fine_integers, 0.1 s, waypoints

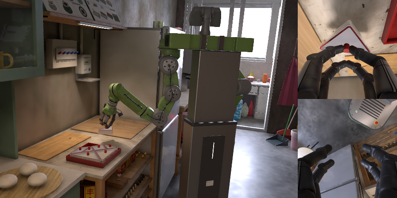R 326 -146 110, 0 0 -100, -46 89 0, 60, tips 18 -38 147, 18 37 147, -18 37 147, -18 -38 147. L 222 543 113, 25 23 -94, -69 72 -1, 6, tips 18 9 145, 18 -13 145, -18 -6 145, -18 3 146. Base. Camera -1365 758 616, 94 -29 -20, -29 -96 5
32585,-14573,10958,-7354,30530,25,5972,1842,-3827,14672,1842,3745,14676,-1842,3745,14676,-1842,-3772,14676,22209,54251,11275,-10539,26076,1731,582,1779,862,14515,1842,-1319,14530,-1842,-609,14541,-1842,291,14586,0,0,0

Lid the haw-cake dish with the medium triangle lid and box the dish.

32600,-14606,10943,-7354,30532,20,6013,1842,-3809,14671,1842,3778,14679,-1842,3778,14679,-1842,-3804,14680,20378,55444,11312,-15016,24066,2632,0,1798,-2026,12717,1842,2781,11733,-1842,3380,11358,-1842,-3810,11189,-17,-17,0
